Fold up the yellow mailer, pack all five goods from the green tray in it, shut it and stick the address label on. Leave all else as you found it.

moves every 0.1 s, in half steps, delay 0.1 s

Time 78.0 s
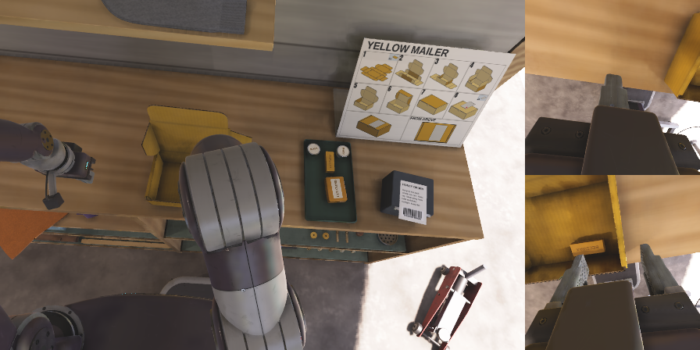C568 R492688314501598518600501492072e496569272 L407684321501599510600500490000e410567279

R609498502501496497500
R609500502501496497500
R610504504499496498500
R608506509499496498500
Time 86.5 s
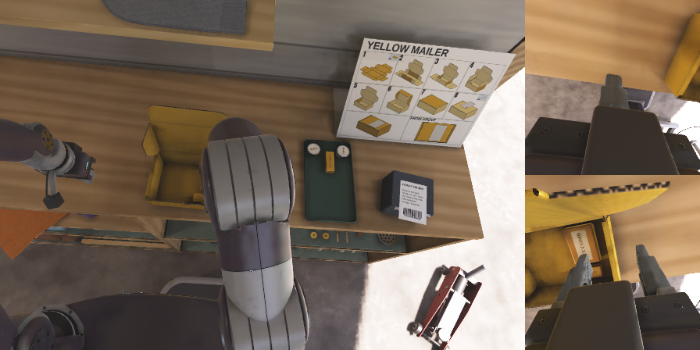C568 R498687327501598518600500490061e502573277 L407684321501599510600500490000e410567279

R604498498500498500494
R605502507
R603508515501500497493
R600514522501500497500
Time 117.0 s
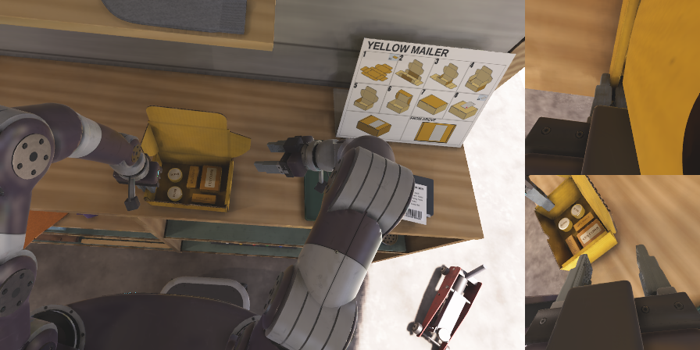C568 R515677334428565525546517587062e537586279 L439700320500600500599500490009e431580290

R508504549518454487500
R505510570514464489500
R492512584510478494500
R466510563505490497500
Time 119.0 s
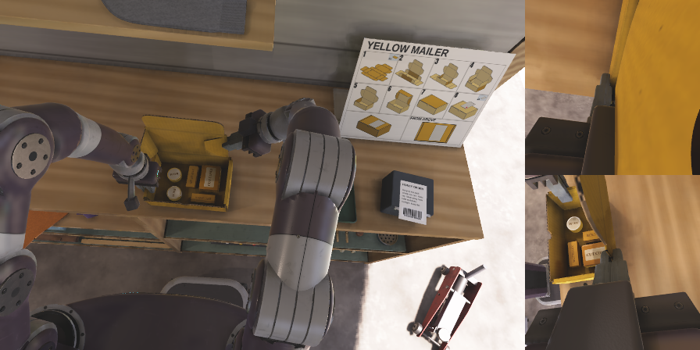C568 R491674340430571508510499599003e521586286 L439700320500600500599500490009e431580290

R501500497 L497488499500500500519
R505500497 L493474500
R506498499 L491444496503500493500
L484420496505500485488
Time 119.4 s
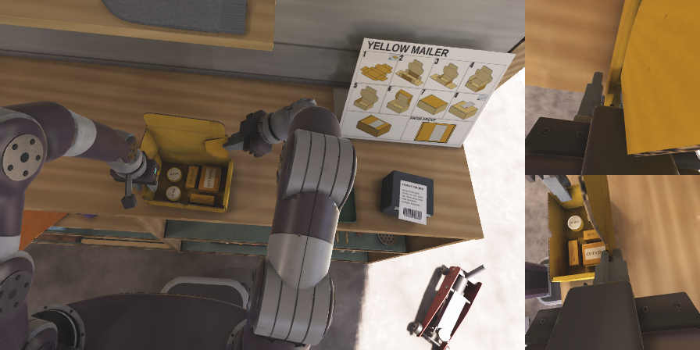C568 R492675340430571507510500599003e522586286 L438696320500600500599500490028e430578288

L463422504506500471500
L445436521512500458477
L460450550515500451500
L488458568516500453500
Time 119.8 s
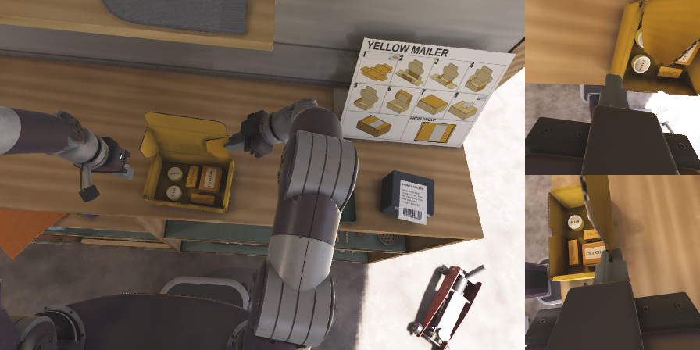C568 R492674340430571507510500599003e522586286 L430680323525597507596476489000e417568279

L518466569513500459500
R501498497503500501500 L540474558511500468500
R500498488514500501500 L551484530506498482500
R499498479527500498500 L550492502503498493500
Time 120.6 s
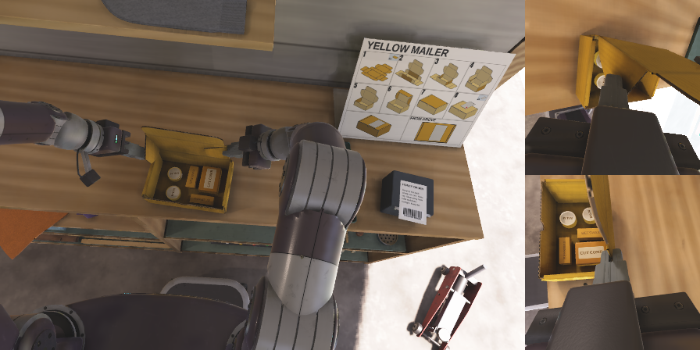C568 R491675335431568525510475596003e522582280 L440676332551585515586451486000e412571282

R498508478529500499500 L498516478
R496510479528500497500 L499516479
R498510478528500497500 L499516482
R499512479531500497500 L499518482
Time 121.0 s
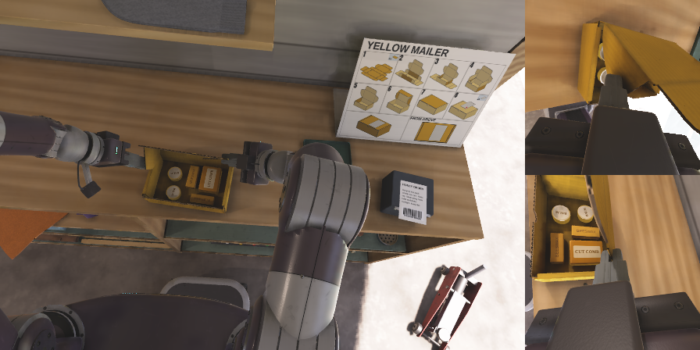C568 R491677331433562540510454588003e521581275 L440680328551585515586450486000e412572282

R498514480531498497500 L500520484
R499514482528498497500 L501520486
R500516484528500497500 L501520486
R501516483531500497500 L500520488
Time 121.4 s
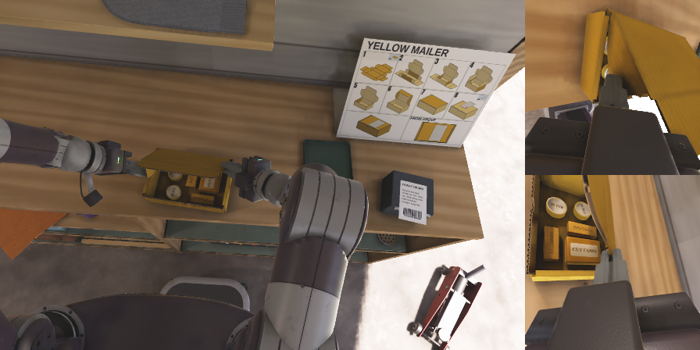C568 R490679327434553553508434575003e522584272 L440684325551585515586450486000e412574284

R501518483528500497500 L501520490
R502516487526500496500 L502520492
R502510492517500497500 L501512495
hold
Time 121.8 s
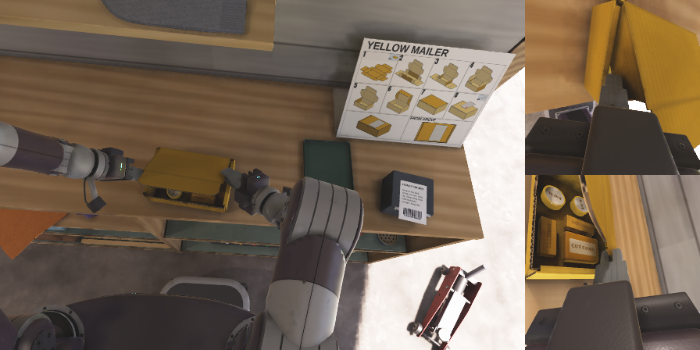C568 R490683324436542564506419559003e524591272 L440689323551585515586451487000e412577285

hold
hold
L476462491
L455426483499502503500
R499500498 L465412472497504511500
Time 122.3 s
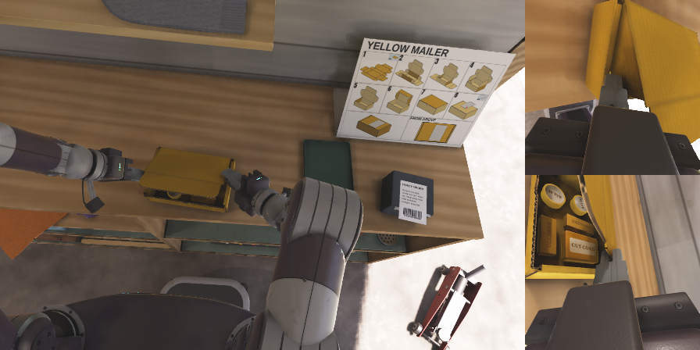C568 R491683324436542564505419558003e524592272 L438686323551585515586450486000e410575283

L490408464496504516500
R502500499499500503500 L516412460495504519500
L537424461495504519500
L565456465496504516500
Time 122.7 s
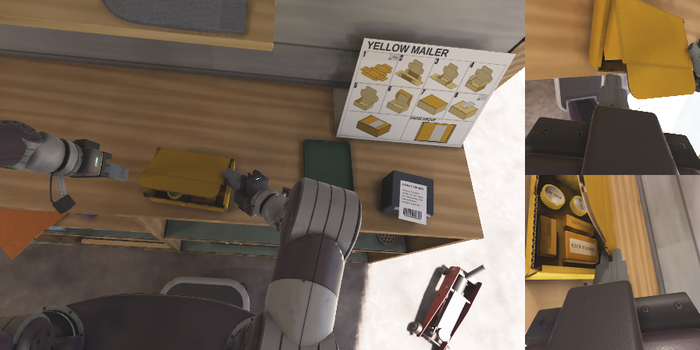C568 R490683324436541564506419558003e524592272 L435665315541591512591461485000e414558261

L590484471497504511500
L602496476497504507500
L602498476499502505500
L602502476499502505500
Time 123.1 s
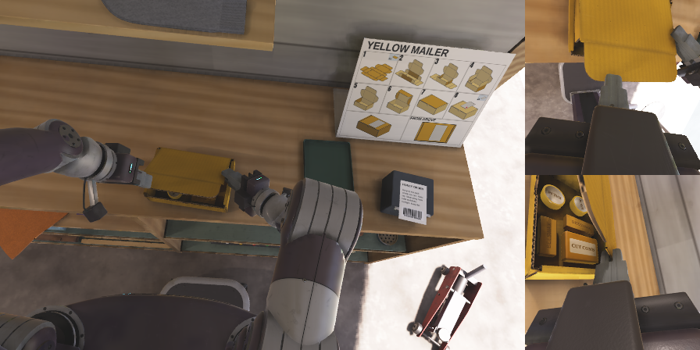C568 R490683324436541564506419558003e524592272 L452661309533594510594469483000e421557257

L601506478498502504500
L590524490498502501500
L571544497
L538548493
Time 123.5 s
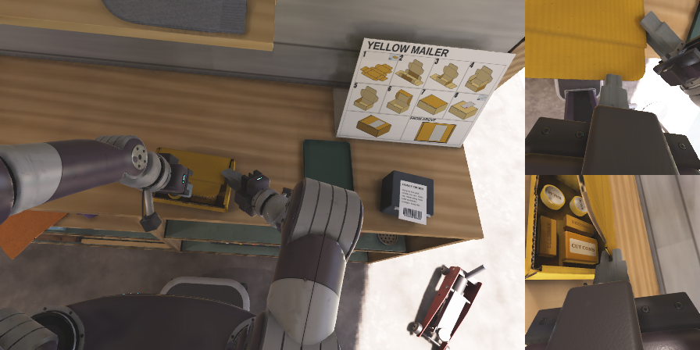C568 R491683324436541564506419558003e524592272 L473664305529595509595473483000e431559259

L512546488502500499500
L500550493
R494496494499500503500 L500550500
R493500492508500502500 L502550511
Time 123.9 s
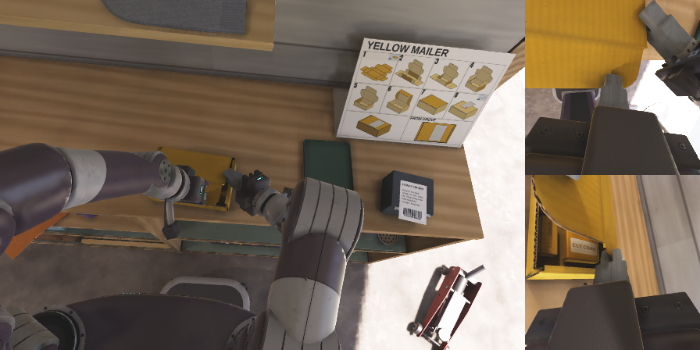C568 R491684324436542565505419558003e524592272 L477675303529595509595473483000e437564265

R492504491514498501500 L501550518
R493504488514496501500 L503538524
R493504488513496502500 L503524528
R494508487514498501500 L502518522
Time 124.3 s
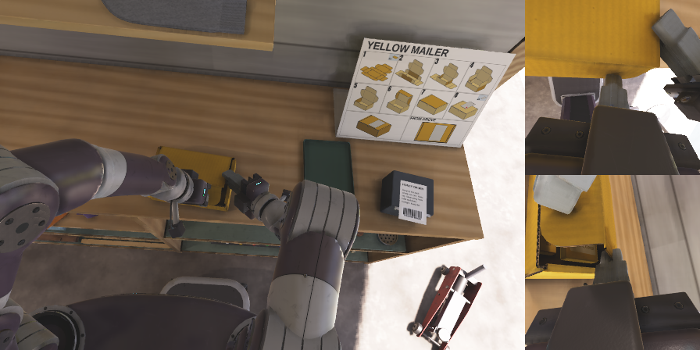C568 R491685324437537568504414551003e524596272 L478685306529595508595473483000e441571272

R494510487518498499500 L500518512
R494512487520496498500 L499520503
R495512489520496498500 L498518497
R495508491512498500500 L499510498
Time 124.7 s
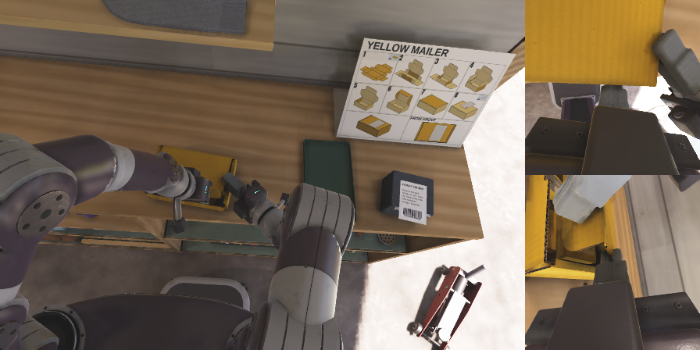C568 R490687322438528573503408538003e525602273 L478690309529595508595473483000e443575275

hold
hold
hold
L475466494501500506500
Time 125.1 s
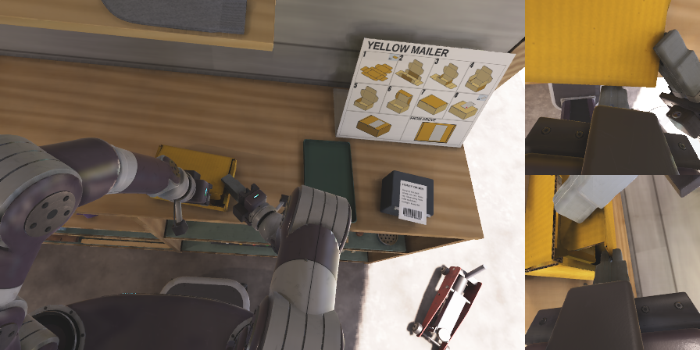C568 R490688322438525574502406533003e525605274 L478692308529595508595473483000e443576276

L452436490501502513500
L447438509499504517500
L450458533497504518500
R499500498 L464490552499502514500
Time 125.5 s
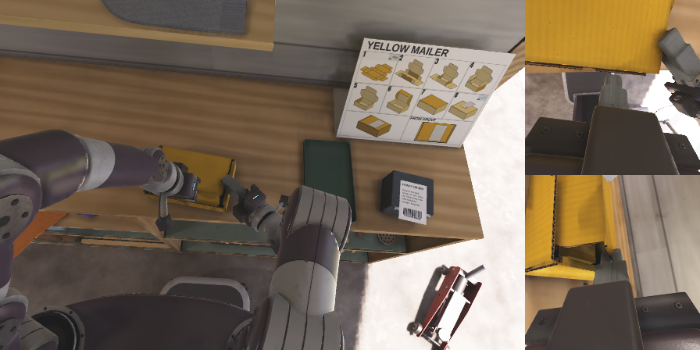C568 R490688322437525574502406533003e525605274 L468680311519598507597483480000e437567272

R499500498500500500515 L480518556
R499500498500500500512 L493518535
L496506509
hold
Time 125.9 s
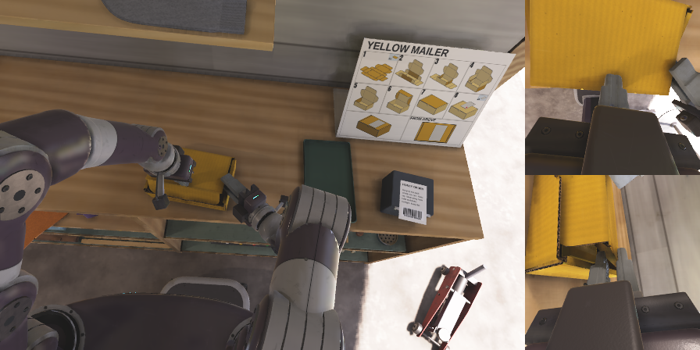C568 R490688322437525574502406533015e525605274 L466683319516599507597486480000e438570277

R503494493
R523484472
R543474448 L499504498
R553470440 L499518498
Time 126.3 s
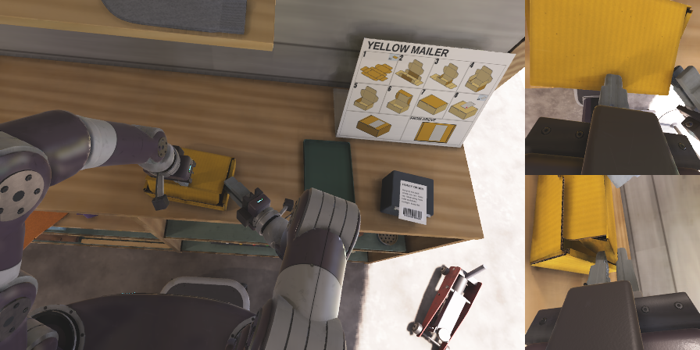C568 R495685315438525574502406533015e531602269 L466683318516599507597486480000e438570277

R548472445 L498534497
R530482465 L498544497
L498542497
L498532497
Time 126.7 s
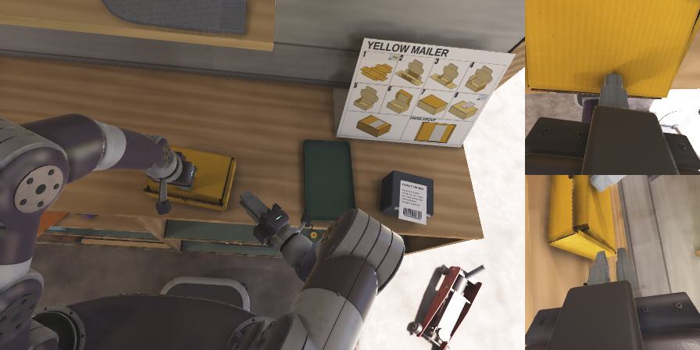C568 R502682308438525574502406533015e537599263 L466691318516599507597486480000e439574281

L499516498
L498510497
L498510497
hold
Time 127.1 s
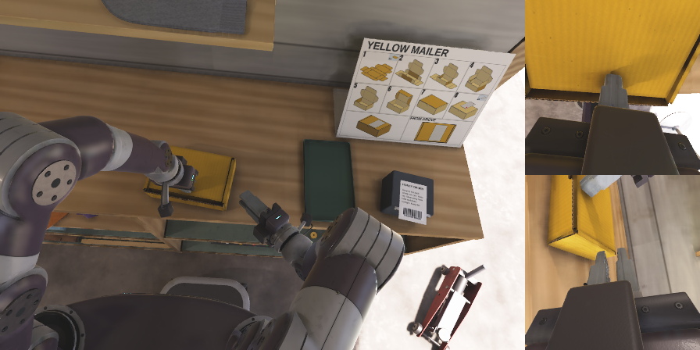C568 R502682308437525574502406533015e538599263 L466695318516598508597486480000e441577283

hold
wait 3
R496498498
hold
R497498499
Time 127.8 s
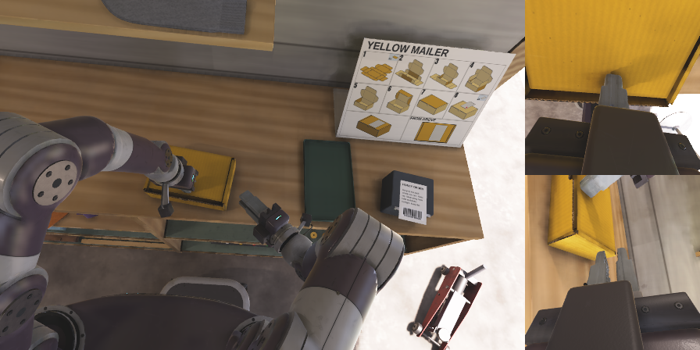C568 R502682308437525574502406533015e538599263 L466695318516598508597486480000e441577283

hold
hold
R541488482 L496478498
R582478469500502500504 L493452500499500503500
R600480468498508497500 L488436507502500508500
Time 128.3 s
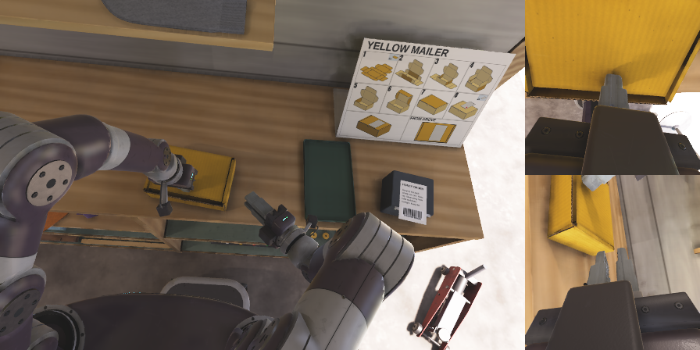C568 R508680306438525574502406533018e540598261 L465692318515599507597486480000e440576282

R601488478497516495500 L479434515503500512500
R601496490496522493500 L472436524503500517500
R602502499494526490500 L471440525502500520500
R603502501494528490500 L482462516
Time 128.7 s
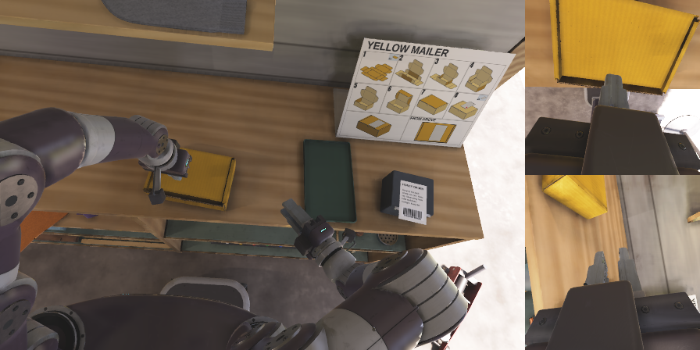C568 R531679301449529581503407536019e550594249 L461678322506599510598496479000e437569276

R607502499494530490505 L491486505
R607504499494530490500 L496498500501498502500
R609502502493530488500
R608502500494532490500
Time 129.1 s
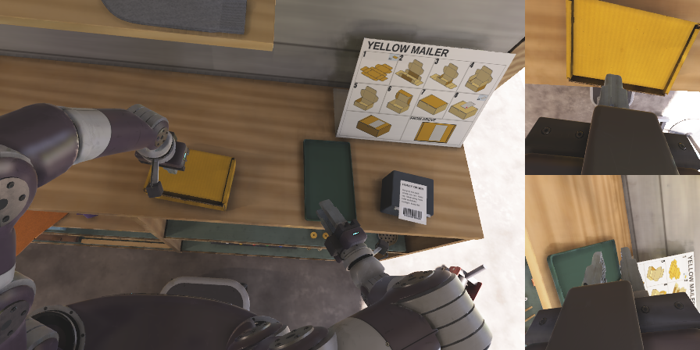C568 R554680301470536588505408539024e554592243 L460675324502599510598500480000e436568275

R609500499494532490500
R608500498493532488500
R607498496493530488505
R607498496494532490500
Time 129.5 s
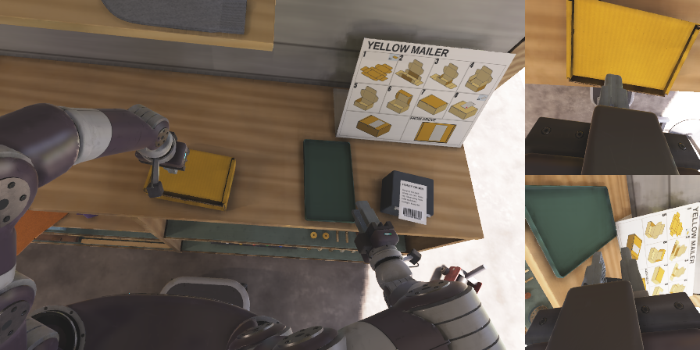C568 R581680300496543590507410543024e558592239 L460675324502599510598500480000e436568275

R606498497494532490504
R607500499494532490500
R600500500494530490500
R563498499496520493500
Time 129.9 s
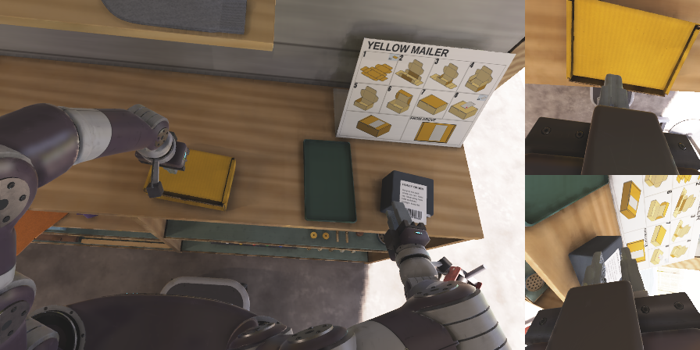C568 R601681300516546588511411544028e560593239 L460675324502599510598500480000e436568275

R520496498
hold
hold
hold
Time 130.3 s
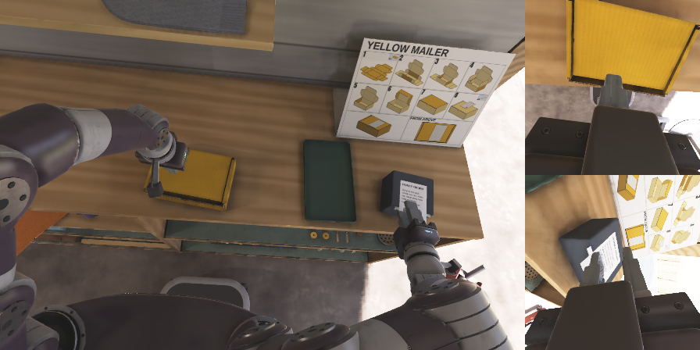C568 R607680300522547586512411545028e561594239 L459675324502599510598500480000e436567275

hold
B496498500
B485492500
L499496494 B472486500
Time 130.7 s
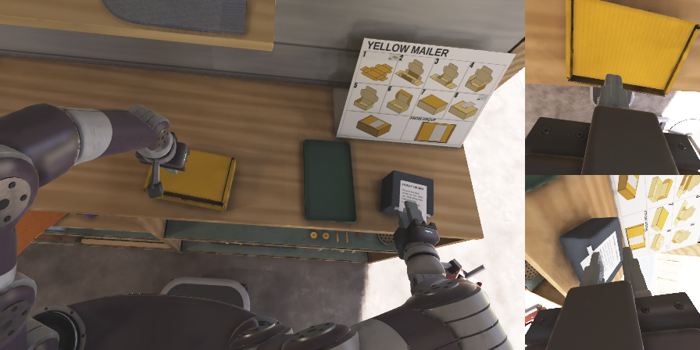C568 R607681299522547586511412545028e561594239 L460675323502599510598500480000e437568274

B465483500
B466483500
B477488500
B490495500
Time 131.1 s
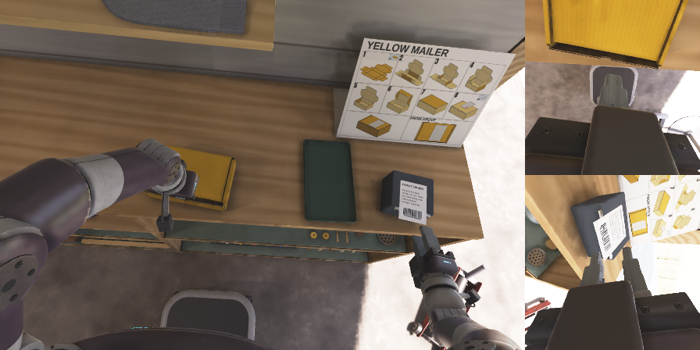C568 R614680282522546586512411544028e567594225 L467674306502599511598501480000e442567260

hold
hold
hold
R504498491
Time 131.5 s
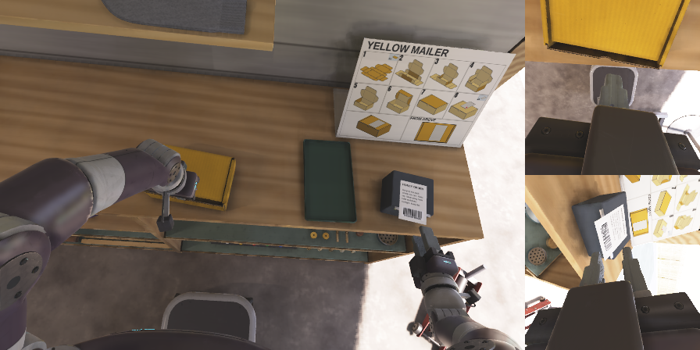C568 R613681284522547586511412545028e567594223 L466675307502599510598500480000e443567258

hold
hold
hold
hold
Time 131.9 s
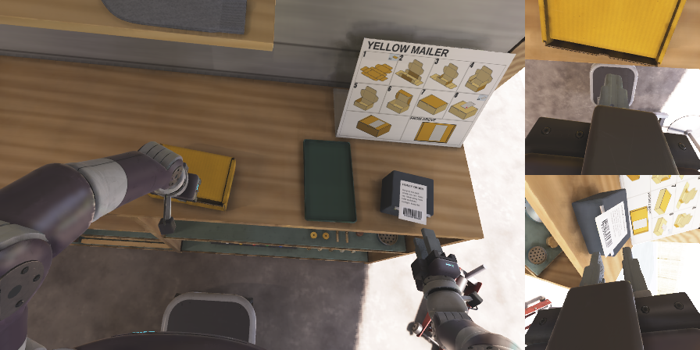C568 R614681282522547586512411545028e568594222 L466675306502599510598500480000e443567257

hold
R500514507520500495500
R501530518539500491500
R504536521548500490500
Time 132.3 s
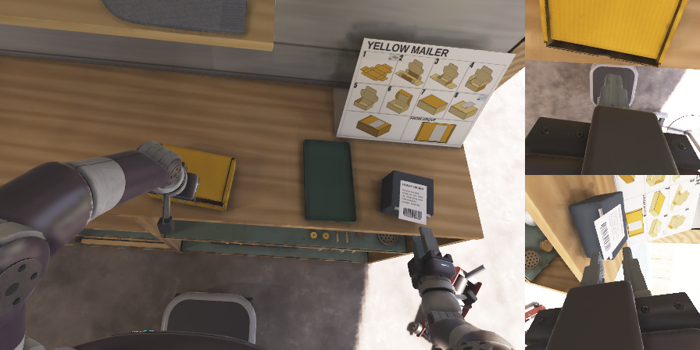C568 R614684285523533591508406532028e571603223 L466675306502599510598500480000e443567257

R503536524548500490500
R501530529539502491500
R503522536530502491500
R503512540520502495500
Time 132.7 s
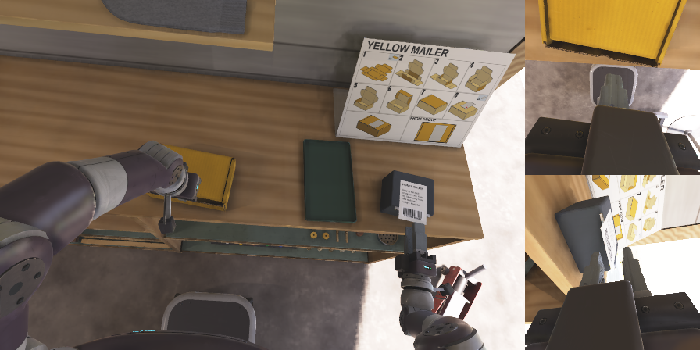C568 R616691292524504597501400504028e577625227 L466675306502599510598500480000e443567257

R506504536511502498500
R504500521
R500498507502500499472
hold
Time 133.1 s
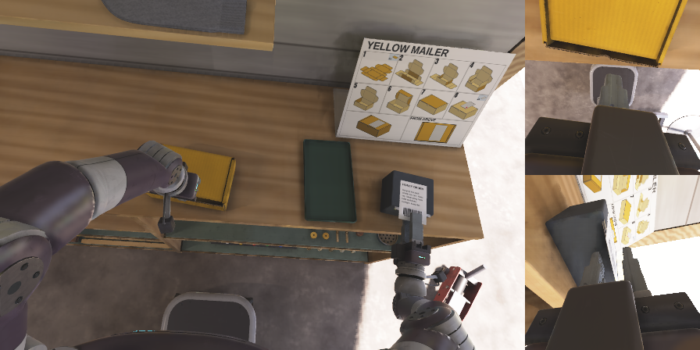C568 R617692298524499597500400499028e577629230 L466675307502599510598500480000e443567257

hold
hold
hold
hold
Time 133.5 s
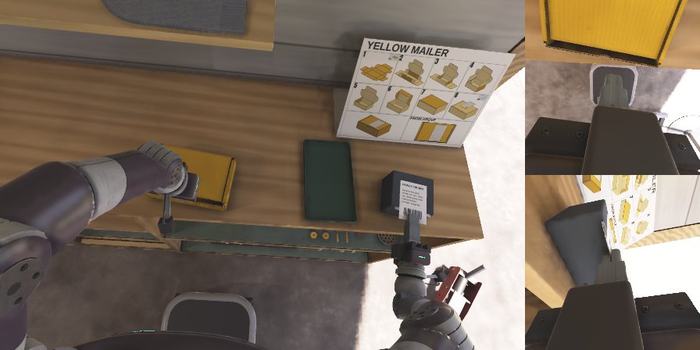C568 R617692298524499597500400499000e577630231 L466675306502599510598500480000e443567257

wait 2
R498496497
hold
R498498497500502500500
hold
